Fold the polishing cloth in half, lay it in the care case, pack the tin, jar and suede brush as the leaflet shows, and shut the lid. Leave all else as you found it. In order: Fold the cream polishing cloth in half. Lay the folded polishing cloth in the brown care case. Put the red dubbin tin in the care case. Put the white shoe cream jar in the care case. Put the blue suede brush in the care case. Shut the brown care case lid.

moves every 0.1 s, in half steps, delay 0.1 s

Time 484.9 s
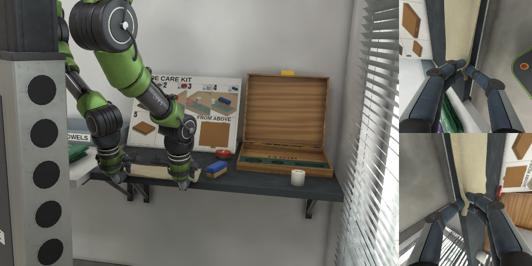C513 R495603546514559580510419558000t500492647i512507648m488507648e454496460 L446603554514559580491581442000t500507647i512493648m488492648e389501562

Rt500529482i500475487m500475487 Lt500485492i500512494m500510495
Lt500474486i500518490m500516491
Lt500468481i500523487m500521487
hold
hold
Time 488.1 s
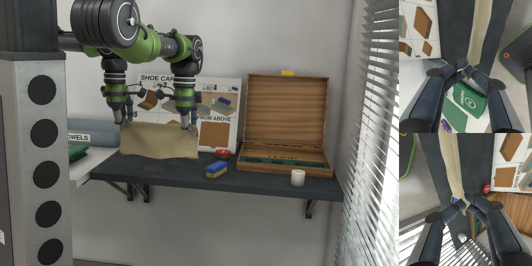C513 R495563550510580559514440579000t500494646i512504647m488506648e457494453 L447563558510580559487560421000t500506646i512495647m488495647e365497572

B503502500
B504502500
B504502500
B504503500
B505503500
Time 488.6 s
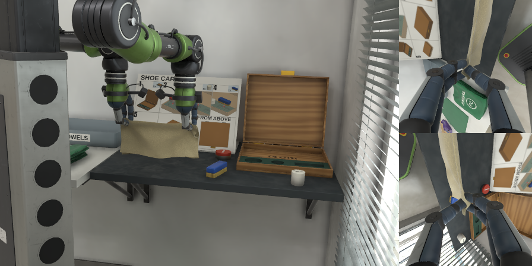C513 R495563552510580559514440579000t500494646i512504647m488506648e457494455 L447563560510580559487560421000t500506646i512495647m488495647e365497574

B506504500
B506504500
B507504500
B508505500
B508505500
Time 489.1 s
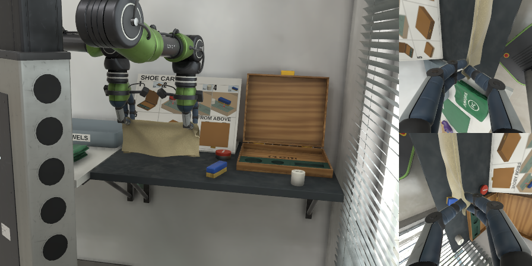C513 R496563556510580559514440579000t500494646i512504647m488506648e458494459 L448563564510580559487560421000t500506646i512495647m488495647e366497577

B508505500
B508505500
B509506500
B509506500
B509506500
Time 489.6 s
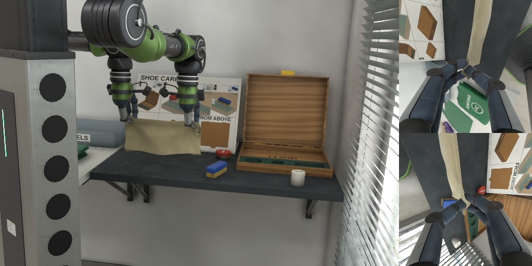C513 R497563561510580559514440579000t500494645i512504647m488506648e459494464 L449563569510580559487560421000t500506646i512495647m488495647e367497583

B509506500
B509506500
B509505500
B508505500
B508505500
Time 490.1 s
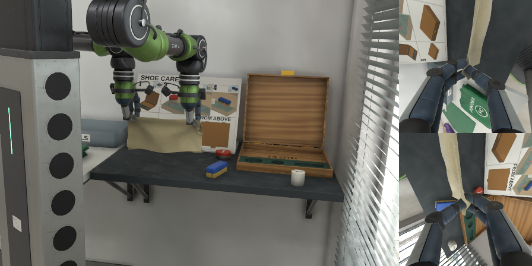C513 R498563567510580559514440579000t500494645i512504647m488506648e460494470 L450563575510580559487560421000t500506646i512495647m488495647e368497588

B508505500
B508505500
B507505500
B507505500
B506504500
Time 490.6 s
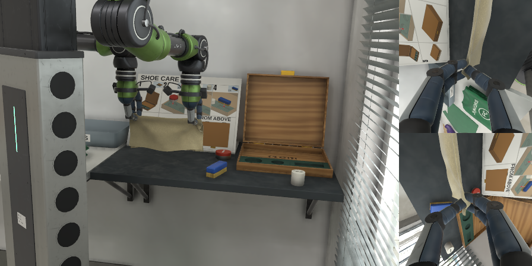C513 R499563572510580559514440579000t500494645i512504647m488506648e461494475 L451563580510580559487560421000t500506646i512495647m488495647e369497593

B505503500
B505503500
B504503500
B503502500
B503501500
